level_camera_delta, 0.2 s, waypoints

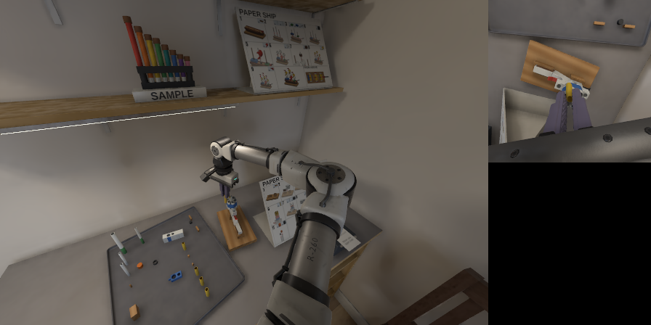R -81 479 525, -1 100 1, -84 -2 55, 10. Base. Head 0 31. Camera 697, 0 52 85, 100 0 0

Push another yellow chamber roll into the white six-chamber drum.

R511497517501507499497 B500500500 E501499
